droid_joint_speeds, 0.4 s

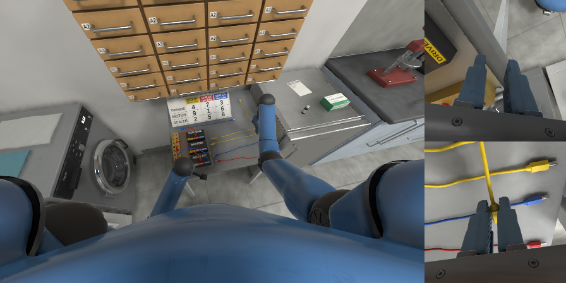R joints 9 31 71 -6 -109 157, 583 -314 66, -13 -8 -99, 23 -97 5, 12. L joints -28 -16 128 -8 -107 86, 324 121 51, 13 9 -99, -86 50 -7, 24. Torso joints 624. Base. Camera 97 -3 794, 50 -2 -86, -4 -100 0

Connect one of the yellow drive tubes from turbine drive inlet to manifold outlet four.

[-0.03, -0.33, 0.98, -0.06, 0.02, -0.31, 1.00, 0.00, 0.00, 0.00, 0.00, 0.00, 0.00, 0.75, 0.000, 0.000, 0.000, 0.000]
